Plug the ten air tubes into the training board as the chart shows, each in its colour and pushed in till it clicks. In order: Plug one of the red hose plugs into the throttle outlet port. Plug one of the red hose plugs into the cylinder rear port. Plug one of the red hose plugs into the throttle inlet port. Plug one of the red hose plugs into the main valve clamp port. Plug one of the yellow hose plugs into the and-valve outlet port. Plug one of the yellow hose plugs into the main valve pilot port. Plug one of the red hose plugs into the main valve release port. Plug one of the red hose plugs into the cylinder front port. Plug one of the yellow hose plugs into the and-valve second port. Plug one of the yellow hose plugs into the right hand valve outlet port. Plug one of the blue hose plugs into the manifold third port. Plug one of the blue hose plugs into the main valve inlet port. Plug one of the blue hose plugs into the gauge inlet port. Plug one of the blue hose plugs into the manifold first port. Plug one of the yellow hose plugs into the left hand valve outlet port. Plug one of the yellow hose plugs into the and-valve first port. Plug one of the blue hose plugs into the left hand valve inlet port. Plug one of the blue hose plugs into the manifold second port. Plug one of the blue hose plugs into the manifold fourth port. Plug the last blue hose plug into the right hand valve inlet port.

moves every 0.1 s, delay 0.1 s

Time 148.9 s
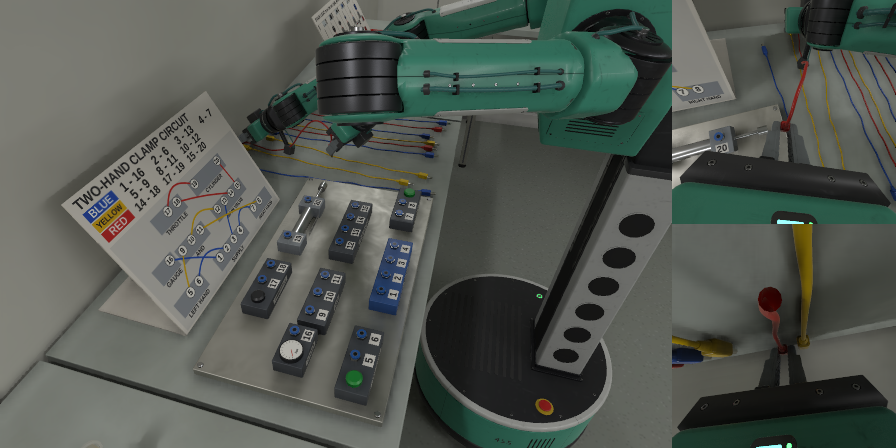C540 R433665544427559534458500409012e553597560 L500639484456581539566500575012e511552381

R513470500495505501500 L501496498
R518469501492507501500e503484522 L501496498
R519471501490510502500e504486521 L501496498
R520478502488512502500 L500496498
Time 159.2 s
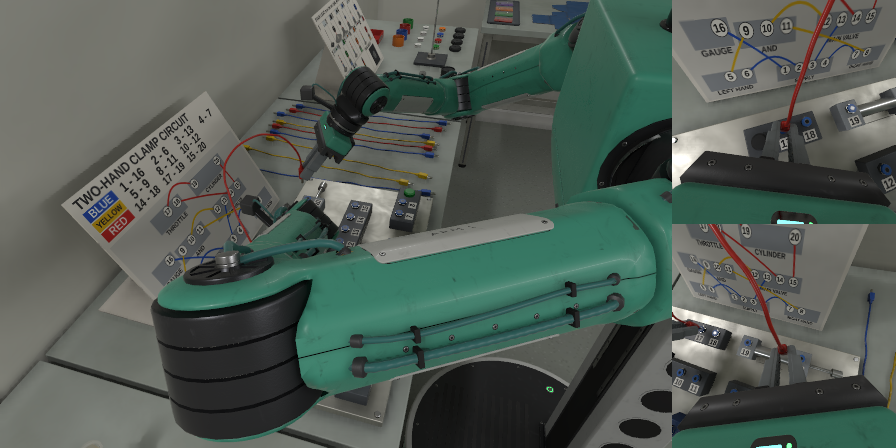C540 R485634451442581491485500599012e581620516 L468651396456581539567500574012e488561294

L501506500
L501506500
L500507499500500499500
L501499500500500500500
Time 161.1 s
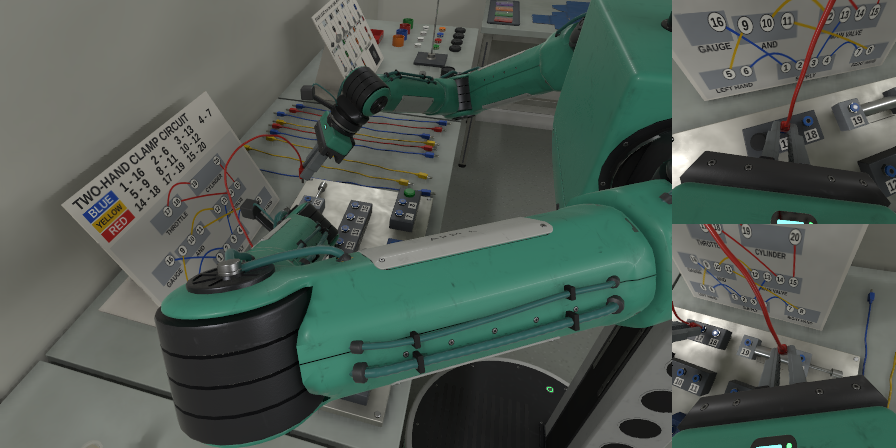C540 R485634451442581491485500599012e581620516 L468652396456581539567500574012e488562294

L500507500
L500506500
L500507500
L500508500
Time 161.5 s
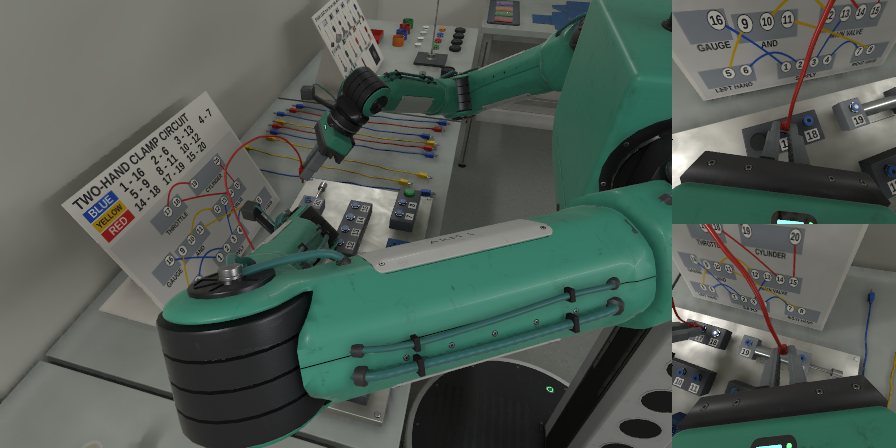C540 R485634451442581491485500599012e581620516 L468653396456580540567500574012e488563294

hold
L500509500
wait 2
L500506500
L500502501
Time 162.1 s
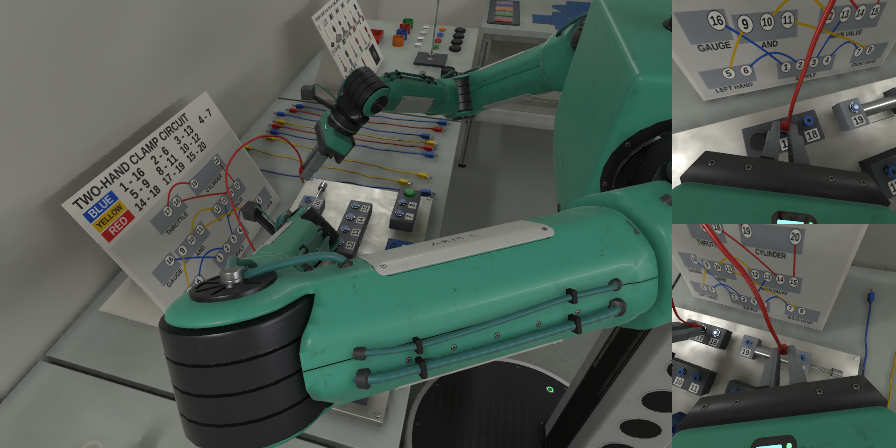C540 R485634451442581491485500599012e581621516 L468653396455580540567500574012e488563294

L500499501
L500496501
hold
hold
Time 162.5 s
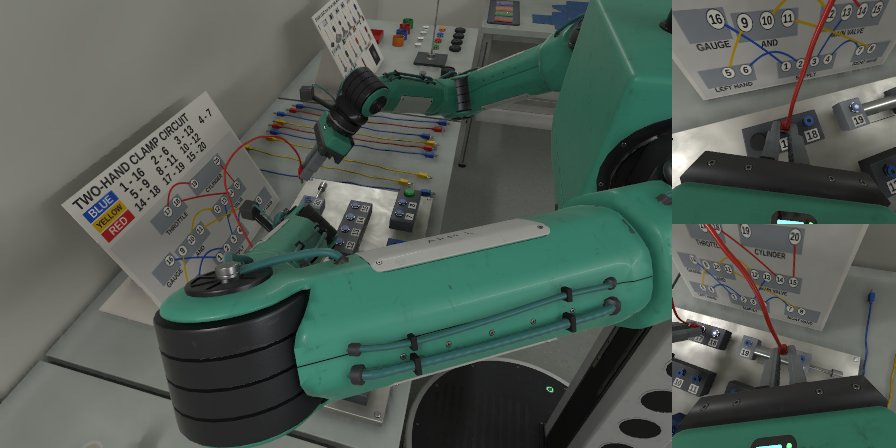C540 R485634451442581491485500599012e581621516 L468653396457581539567500574012e488562294

hold
hold
L500497501501500501514
hold
hold
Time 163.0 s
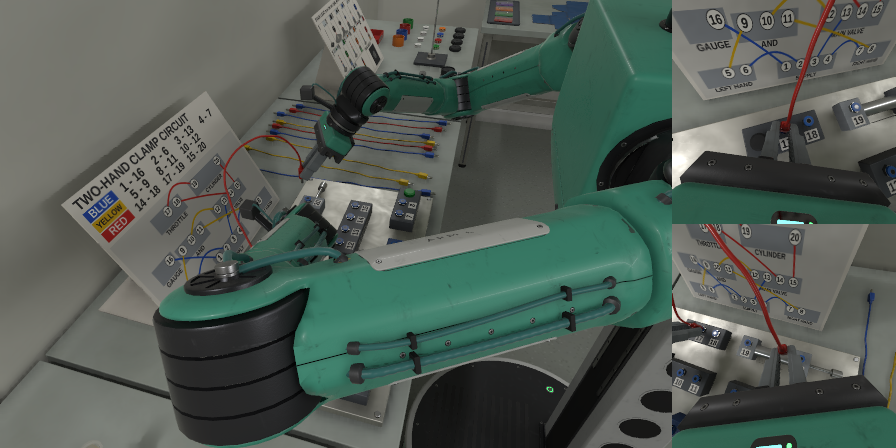C540 R485634451442581491485500599012e581620516 L468652397456581539567500575026e488562294

L502500498
L506496495e501496497
R500499498 L512490490e503492492
R499498492 L519481484
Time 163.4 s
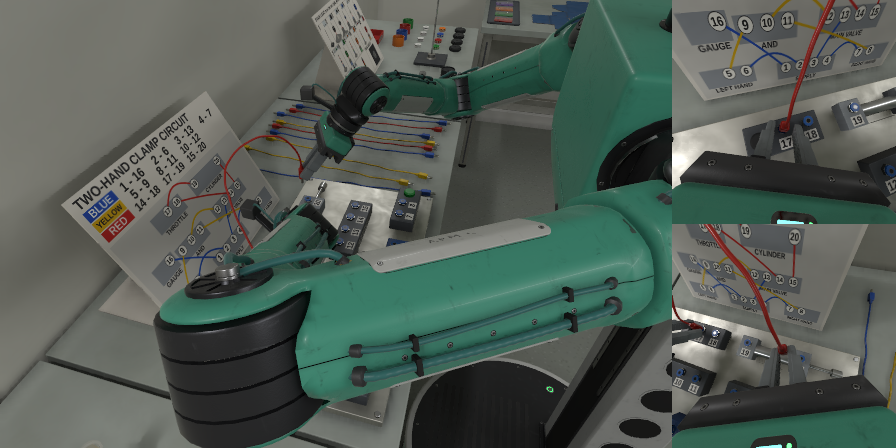C540 R485634452442581491485500599012e581621516 L469652396456581539567500575026e489561292

R496499484 L523474480
R492500474 L523470478
R490502467 L522471477e513483474
R489507465 L520471476e515482473
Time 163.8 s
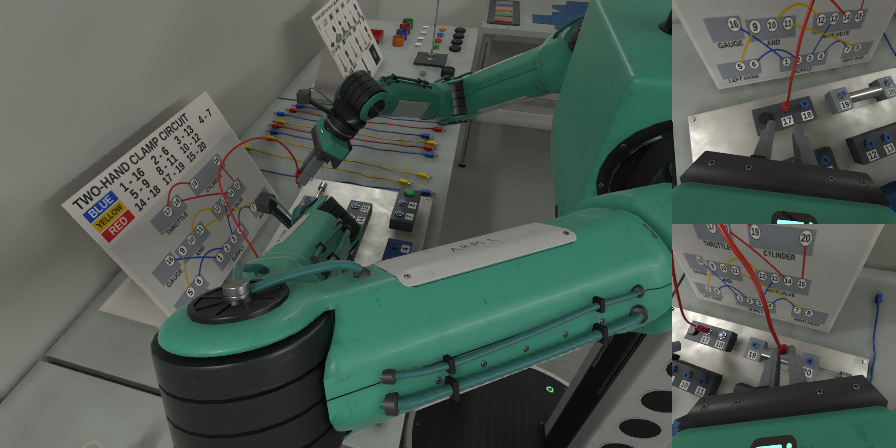C540 R482634444442581491485500599012e573623510 L478641387456580540567500574026e494555281

R490511466 L517469475e518482471
R492518470 L516467475e520482469
R494524477500500501500 L515468475500500500500e522483469
R498525488 L512473480e520487475
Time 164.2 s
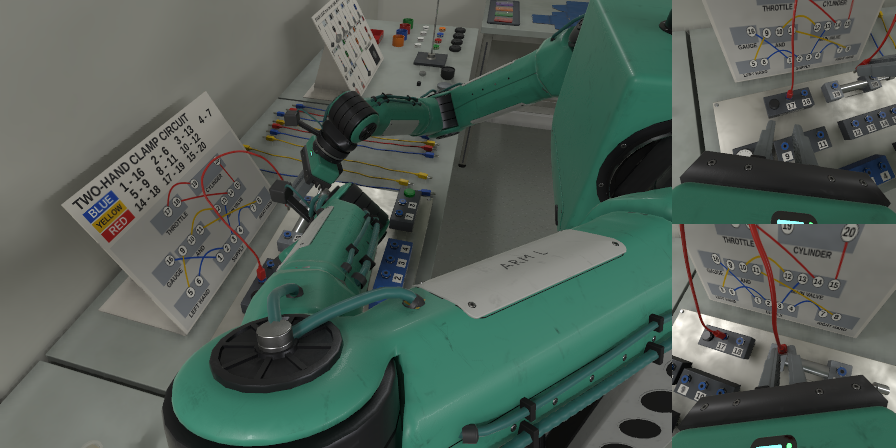C540 R478641430442581492485500599012e568627500 L485628377456580540567500574026e502547268

R501521496 L508481487e515492483
R501511501 L504489494e508496492
L502495499e502498498
Le499500501
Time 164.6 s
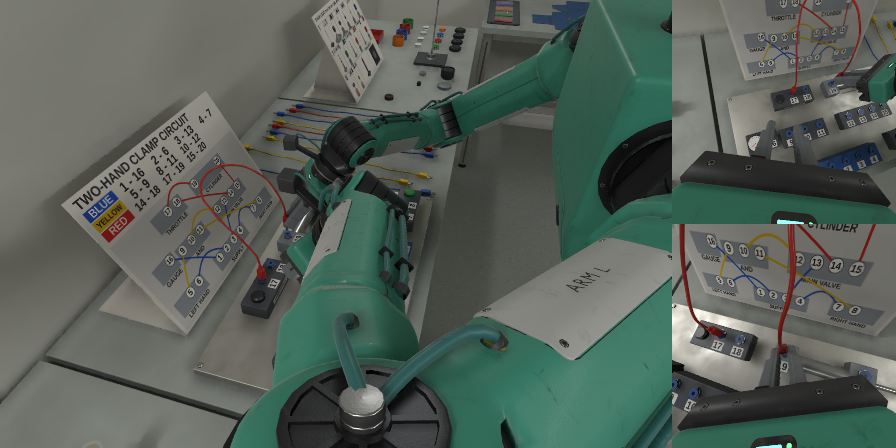C540 R478648428442581492485500599012e569630499 L487621372456580540567500574026e507545263

hold
hold
hold
R502499501
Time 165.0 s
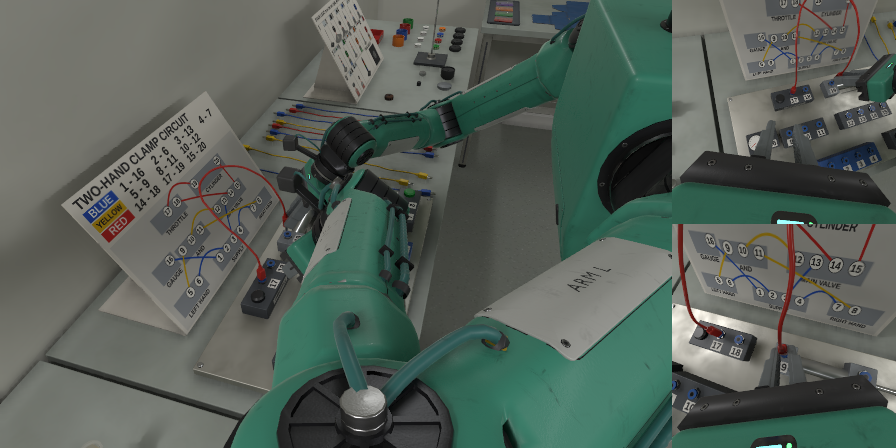C540 R477648428442581491485500599012e569630499 L487621372456581540567500575026e507545263

hold
hold
hold
hold
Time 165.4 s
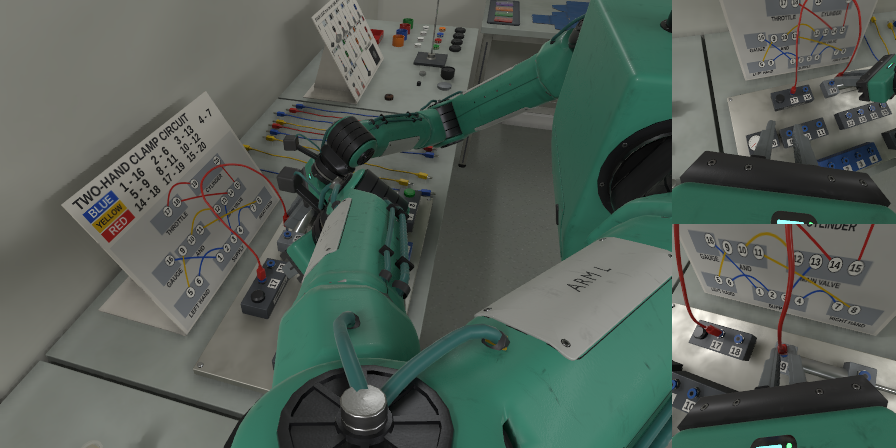C540 R478648429442581491485500599012e570630499 L487621372456581540567500575026e507545263

R501500500
R501502500
R501502500
R500502500
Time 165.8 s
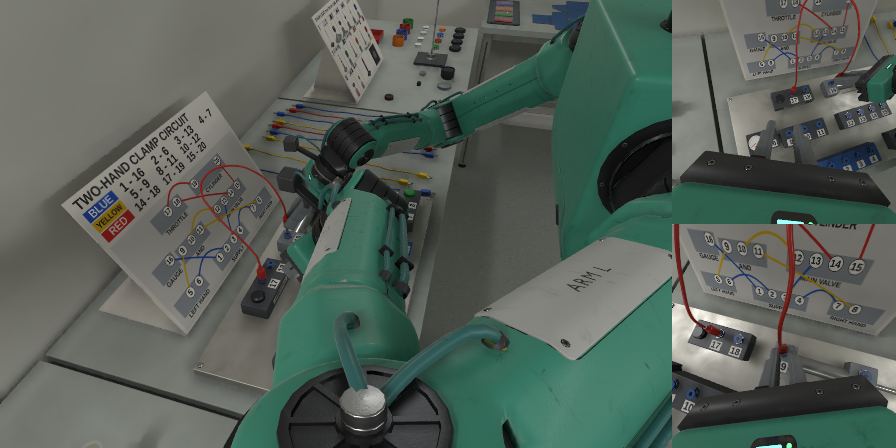C540 R478649428442581491485500599012e570630499 L487621372456581540567500575026e507545263

R500503500
R501505500
R502505501
R502505501
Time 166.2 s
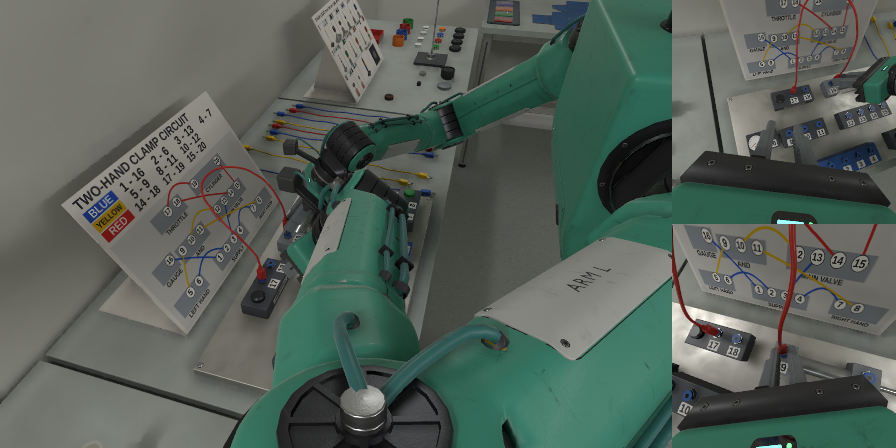C540 R477650428441581491485500599012e570631499 L487621372456580540567500575026e507545263

R501506502
R501507501
R501507501
R501508501
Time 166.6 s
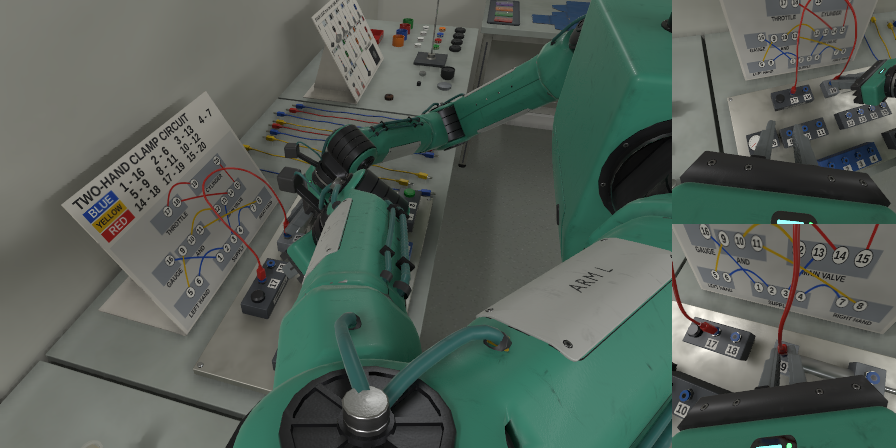C540 R478652428441580491485500599012e571631499 L487621372456580540567500575026e507545263

R500509501
R500511501
R500510501
R500510501
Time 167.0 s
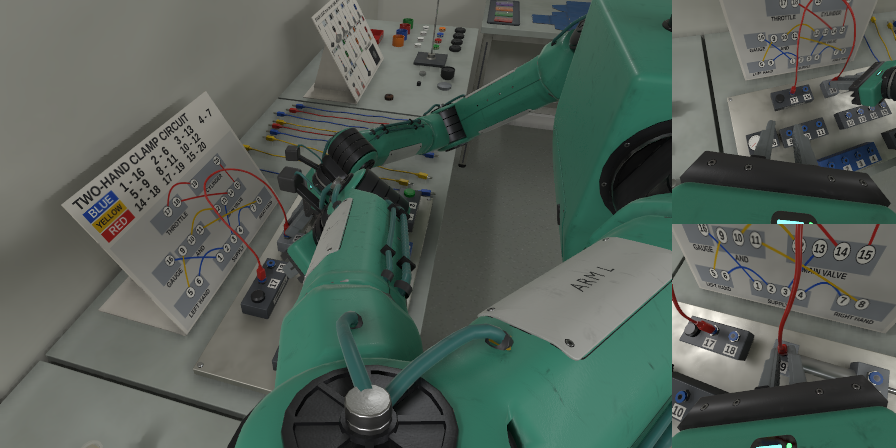C540 R478653428441580491485500599012e572632499 L488621372456580540567500575026e507545263

hold
hold
R500506501
R500503501
R500499500
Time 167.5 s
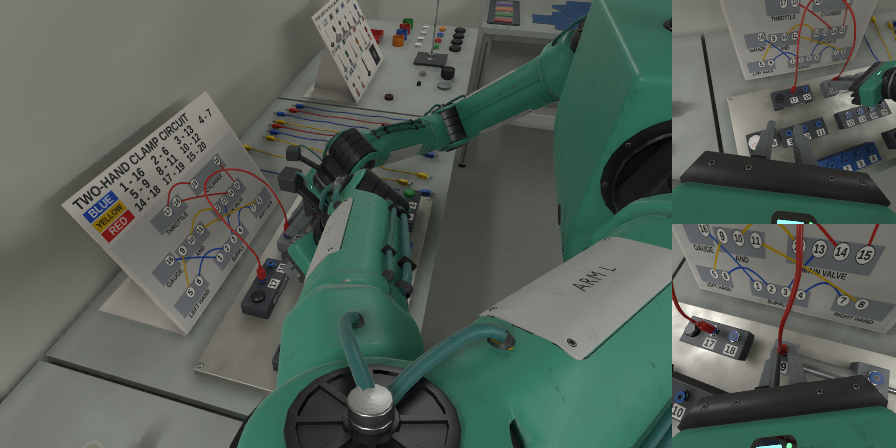C540 R478653428441580491485500599012e572632499 L487621372456580540567500575026e507545263

R501497500
R501496500
hold
hold
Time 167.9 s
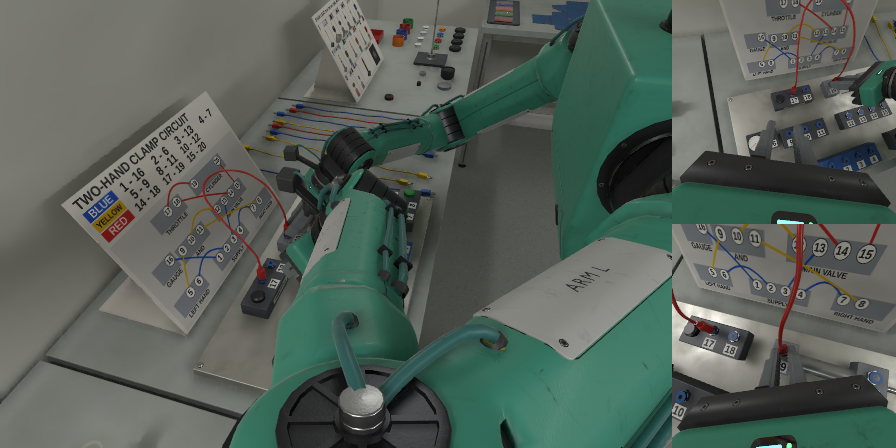C540 R478653428442581492485500599012e571632498 L487621372456581540567500575026e507545263

hold
hold
R501497500500500501514
R501498501
hold
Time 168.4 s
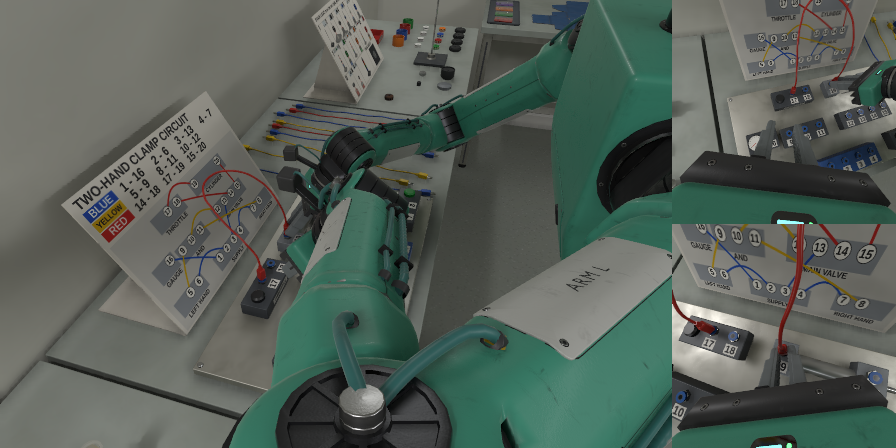C540 R477652428442581492485500599026e571632498 L487621372456580540567500575026e507545263

R502500501
R508496501
R515491503
R522483505 L502499500500500501500
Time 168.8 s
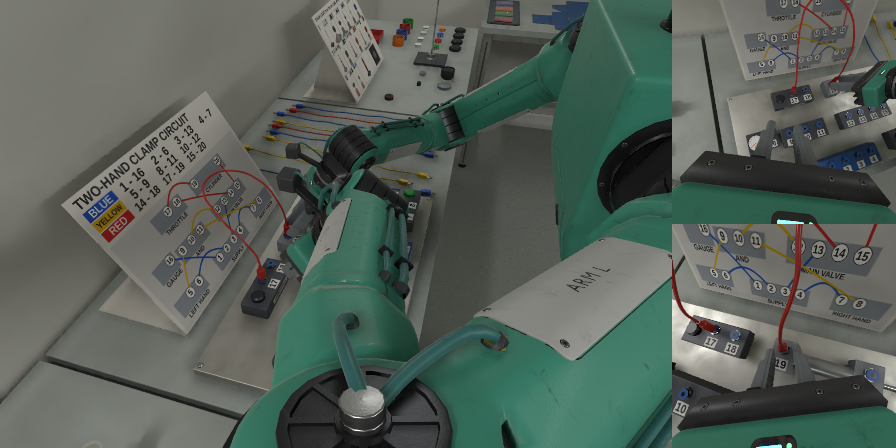C540 R480651429442581492485500599026e573632500 L487621372456581540567500575026e507545263

R526476506
R526471507e505490514
R523469508e502488514
R520467508
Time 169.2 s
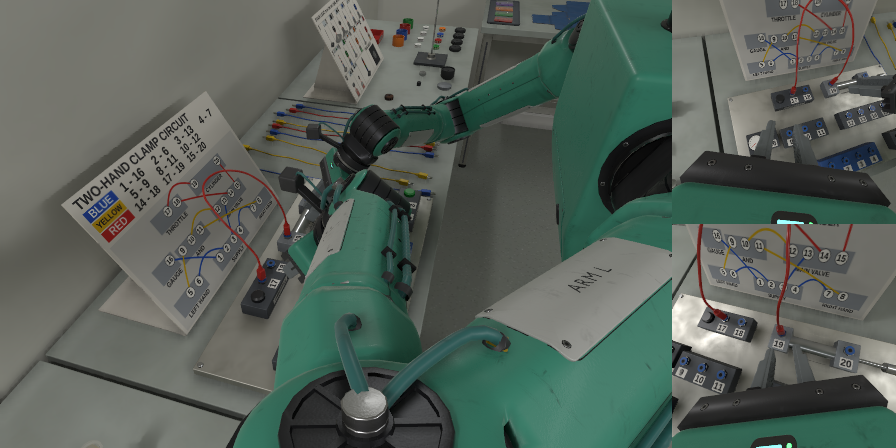C540 R490640431441581492485500599026e575628505 L487621372455580540567500575026e507545263

R520467508
R518466509 L501499501
R515467510
R510473509
